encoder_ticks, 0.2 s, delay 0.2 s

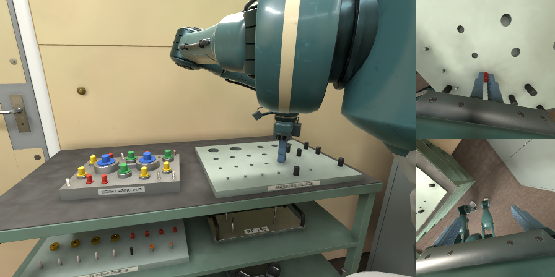R joints 107 53 -82 124 -69 101 -106, 340 -187 249, 0 0 -100, 0 -100 0, 110. L joints 97 50 -116 112 -93 69 -35, 414 216 34, 0 0 -100, 99 -11 0, 10. Torso joints 414. Base. Camera -270 210 292, 90 33 -29, 34 -94 -1
3264,2649,1111,3463,1260,3200,846,110,3154,2612,731,3321,986,2839,1652,10,414,0,0,2048

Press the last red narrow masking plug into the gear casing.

3265,2649,1111,3464,1260,3200,847,110,3170,2621,741,3331,1001,2857,1649,0,414,0,0,2048
